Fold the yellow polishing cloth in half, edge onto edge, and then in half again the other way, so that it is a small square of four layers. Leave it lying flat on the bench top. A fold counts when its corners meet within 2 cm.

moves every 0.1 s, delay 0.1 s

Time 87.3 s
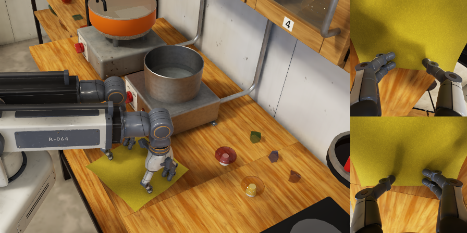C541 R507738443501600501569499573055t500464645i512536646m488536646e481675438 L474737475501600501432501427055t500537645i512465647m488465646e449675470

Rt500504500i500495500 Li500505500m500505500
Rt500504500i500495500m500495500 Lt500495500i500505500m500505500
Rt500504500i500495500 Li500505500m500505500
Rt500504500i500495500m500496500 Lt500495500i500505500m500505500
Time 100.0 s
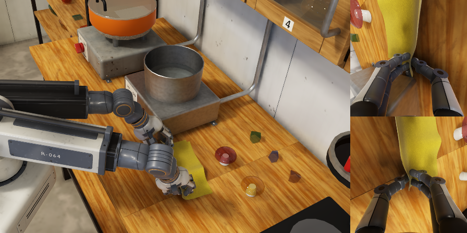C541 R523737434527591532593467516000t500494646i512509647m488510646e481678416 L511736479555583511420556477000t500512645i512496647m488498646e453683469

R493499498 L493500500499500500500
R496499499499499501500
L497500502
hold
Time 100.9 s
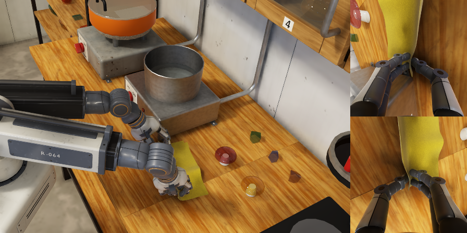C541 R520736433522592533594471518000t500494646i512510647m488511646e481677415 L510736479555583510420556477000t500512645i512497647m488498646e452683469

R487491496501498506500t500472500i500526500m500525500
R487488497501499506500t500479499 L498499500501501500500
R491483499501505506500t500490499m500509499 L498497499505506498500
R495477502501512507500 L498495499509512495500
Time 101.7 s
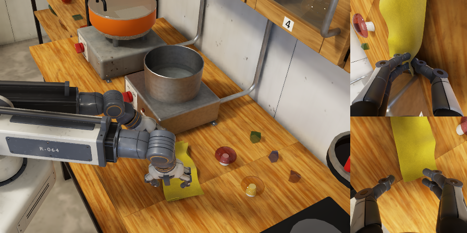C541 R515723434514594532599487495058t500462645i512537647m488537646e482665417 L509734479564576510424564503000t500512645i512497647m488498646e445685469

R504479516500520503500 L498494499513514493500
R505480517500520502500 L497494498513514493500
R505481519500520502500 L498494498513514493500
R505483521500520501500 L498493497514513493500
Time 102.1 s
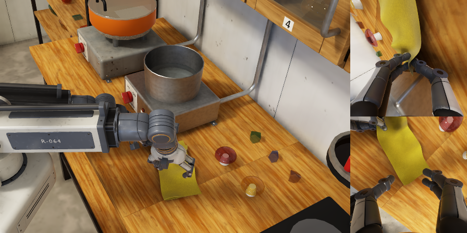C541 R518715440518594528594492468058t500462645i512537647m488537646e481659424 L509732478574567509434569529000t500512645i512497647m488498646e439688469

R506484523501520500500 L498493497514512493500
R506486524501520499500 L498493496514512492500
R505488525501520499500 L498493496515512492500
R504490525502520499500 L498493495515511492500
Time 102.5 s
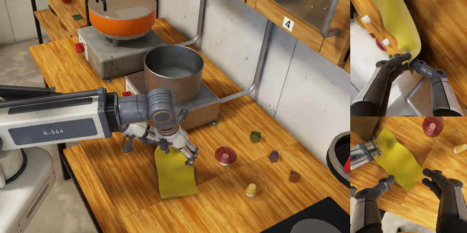C541 R521710449525594522582492443058t500462645i512537647m488537646e481655434 L509729476582557507448567553000t500512645i512497647m488498646e434691468

R504491526502520500500 L499492494515511492500
R504493527502520502500 L499492494516511492500
R503495528501520503500 L499492495516510493500
R502497528501520503500 L499494494516509493500
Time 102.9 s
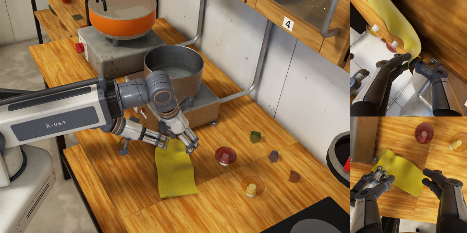C541 R523707459529594517563495423058t500462645i512537647m488537646e482653445 L509727474589546505465559573000t500511645i512497647m488498646e431694467

R500500528502519503500 L500494493517509494500
R498503528502519503500 L500494493518509494500
R496506527502520503500 L500494493518509494500
R495507524501519502500 L500495493518509494500
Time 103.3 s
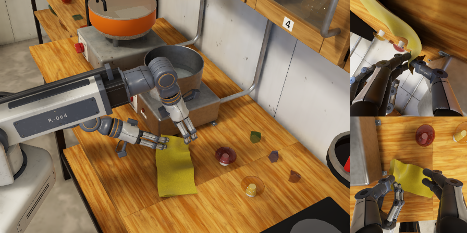C541 R524708470528595511541498409058t500462645i512537647m488537646e483654456 L509724471593537503480543588000t500511645i512498647m488498646e429697466

R496505515501512501500 L501495492518509495500
R497501506 L501495492517509495500
L501496495511506497500
R499498500500500500500
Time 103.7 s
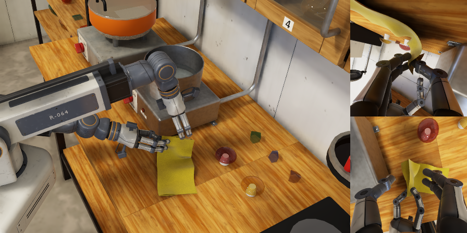C541 R523710476528596508527500404058t500462645i512537647m488537646e483655461 L510723468596529499495523597000t500511645i512498646m488498646e428699465

L499497500
hold
hold
hold
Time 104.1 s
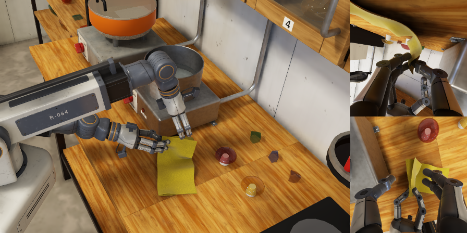C541 R523710476528596508527500404058t500462645i512537647m488537646e483655461 L510722468596528498495521598000t500511645i512498646m488498646e428699465

hold
hold
hold
hold
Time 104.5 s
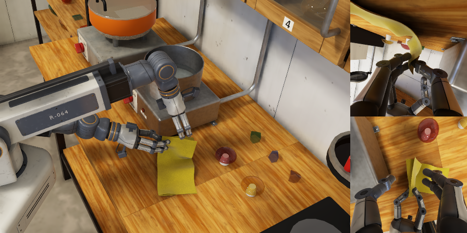C541 R523710476528596508527500404058t500462645i512537647m488537646e483655461 L510722468596528498495521598000t500511645i512498646m488498646e428699465

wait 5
R502512500494501502500t500505500i500495500m500495500
R506526500489501504500
R508533500485501505500t500505500i500495500
R508531498485501504500t500505500i500495500m500495500
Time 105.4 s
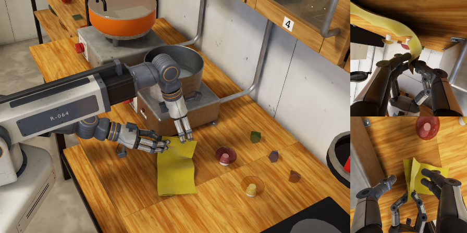C541 R525719475523597496526489404050t500466645i512533647m488533646e488661467 L510722468596528498495521598000t500511645i512498646m488498646e428699465

R506526497488501503500t500505500i500495500m500496500
R503521497491500502500t500505500i500495500m500495500
R501513498495500501500t500505500i500495500m500496500
R500507499t500505500i500495500m500496500
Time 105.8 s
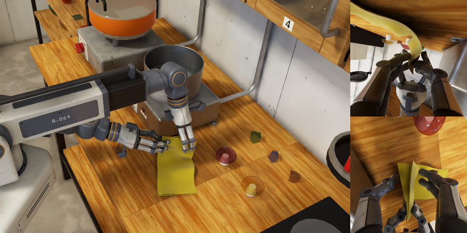C541 R527728474520596482526477406039t500472645i512528647m488528646e493668473 L510722468596528498495521598000t500511645i512498646m488498646e428699465

R499502500t500505500i500495500m500496500
R498500501t500505500i500495500m500496500
Rt500505500i500495500m500496500
R498499502t500504500i500495500m500496500
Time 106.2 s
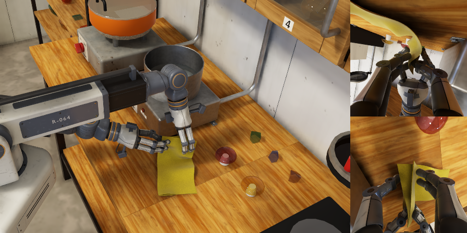C541 R527729474520596482526477406028t500478645i512522647m488523646e493669473 L510722468596528498495521598000t500511645i512498646m488498646e428699465

Rt500504500i500495500m500496500
R498498502t500504500i500495500m500496500
Rt500504500i500495500m500496500
R499498501t500504500i500495500m500496500
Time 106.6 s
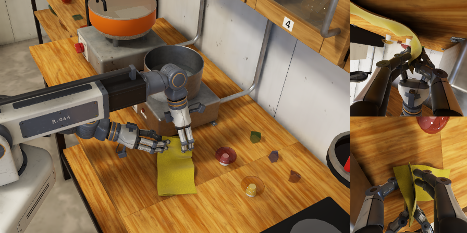C541 R527729475520596482526477406018t500483645i512516647m488519646e493669474 L510722468596528498495521598000t500511645i512498646m488498646e428699465

R499499501t500504500i500495500m500496500
Rt500504500i500495500m500496500
R498499501t500504500i500495500m500496500
Rt500504500i500494500m500496500
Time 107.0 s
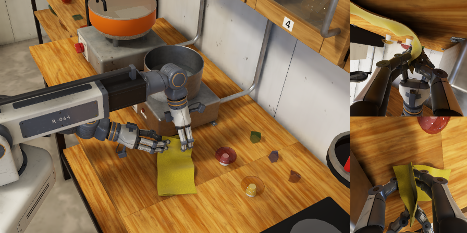C541 R527729475520596482526477406008t500487645i512511647m488515646e493669474 L510722468596528498495521598000t500511645i512498646m488498646e428699465

Rt500504500i500494500m500496500
R499498500t500504500i500494499m500496500
Rt500504500i500494499m500496500
Rt500505500i500494500m500495500
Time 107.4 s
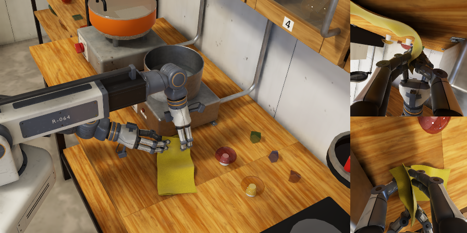C541 R527729475520596482526477406001t500490646i512506647m488511647e493669474 L510722468596528498495521598000t500511645i512498646m488498646e428699465

Rt500506500m500495500
Rt500502499m500494500
Ri500496498m500493499
Rm500492499
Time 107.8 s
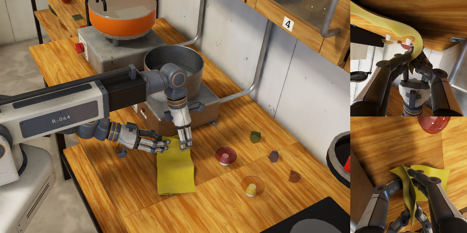C541 R527729475520596482526477406000t500489647i512505648m488508648e493669474 L510722468596528498495521598000t500511645i512498646m488498646e428699465

Rm500492498
Rt500509496i500492497m500494497
Rt500516493i500488494m500490494
Rt500520490i500484492m500486492
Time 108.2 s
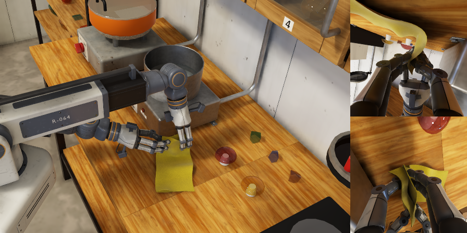C541 R527729475520596482526477406000t500490646i512504648m488506647e492669474 L510722468596528498495521598000t500511645i512498646m488498646e428699465

Rm500486493
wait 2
Lt500487494i500510495m500509495
L496498499t500498498i500497499m500496499
L492497499t500512500i500481500m500481500
R499497499501501500500 L487495499t500518501i500475500m500477501
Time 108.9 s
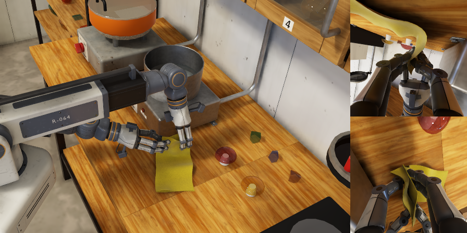C541 R527729475520596482526477406000t500490646i512504648m488506647e492669474 L510722468596528498495521598000t500512645i512496646m488495646e427699465

R498488494507502500500 L481493500t500518501i500477500m500478501
R497479487513503501500 L476491501t500509500i500487500m500487500
R497479482517504501500 L472489502500500503500t500503500m500495500
R497485483518504501500 L470488505500500507500
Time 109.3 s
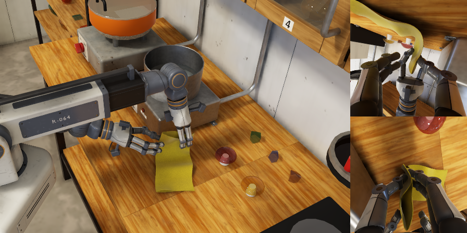C541 R526724472519598493523489403000t500490646i512504648m488505646e492664464 L502720468596528498495521598039t500529645i512473646m488473647e419695465

R498491483519504500500 L468488510500500509500
R498494483520504500500 L467489514500500509500
R498498482520505501500 L467489515500500509500
R498501481520505501500 L468489517500500509500
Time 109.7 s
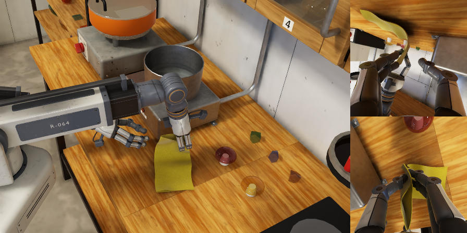C541 R526721466519596518518515403000t500490646i512504648m488505646e489663446 L490716473592540499493520598040t500529646i512472646m488472647e409686469

R499503481519505501500 L469489518499500509500
R499505480519504501500 L471489518499500508500
R499508479520504501500 L479492513500500505500
R499511478520504500500 L490495506
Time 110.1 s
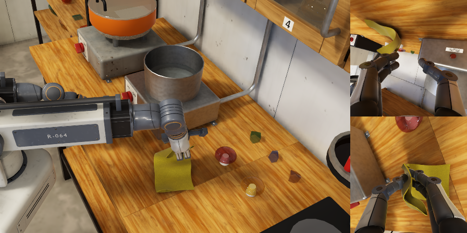C541 R525723459520589542511540409000t500490646i512504648m488504646e487670429 L478713480586550499490519598040t500529646i512472646m488472647e401679474

R500514477519505500500
R500517477518504501500
R500517480514503501500
R500514484509502500500
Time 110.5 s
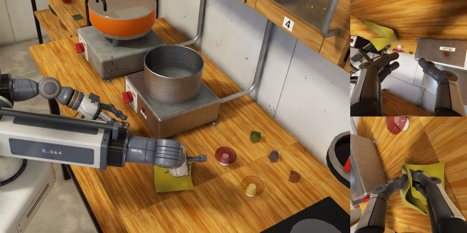C541 R525729451524575562506563422000t500490646i512504648m488504646e486681414 L477712481586551499490519598040t500529646i512472646m488472647e401679474

R499512488
R499511489
R500507493
R500503497
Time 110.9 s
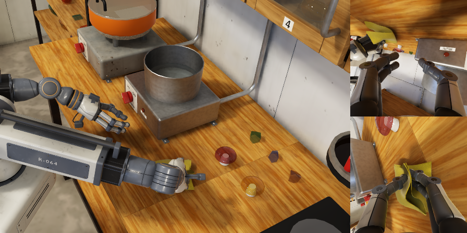C541 R525734446525571566506567426000t500490646i512504648m488504646e486686410 L477712481586551499490519598040t500529646i512472646m488472647e401679474

R499500499500500500500
hold
hold
hold
